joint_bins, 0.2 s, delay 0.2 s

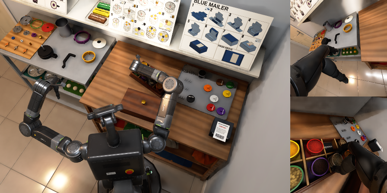R joints 134 26 -126 84 95 -101 138, 583 -261 56, 0 0 -100, -3 -100 0, 44, tips 14 16 124, 24 74 126, 6 75 125, -10 43 56, -22 42 51. L joints 98 58 -30 111 75 -116 38, 479 328 228, 0 0 -100, -100 0 0, 96, tips 15 12 123, 21 -106 124, 4 -106 125, -13 -107 122, -28 -104 102. Torso joints 128. Base. Camera -338 -150 1471, 49 -3 -87, -11 -99 -3

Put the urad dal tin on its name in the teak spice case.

131 129 129 128 129 125 126 132 127 127 128 128 129 128 128 129 128 128 128 128 128 128 128 128 128 128 128 128 128 128 255 128 128 128 128 128 128 128 128 128 128 128 128 128 128 128 128 128 128 128
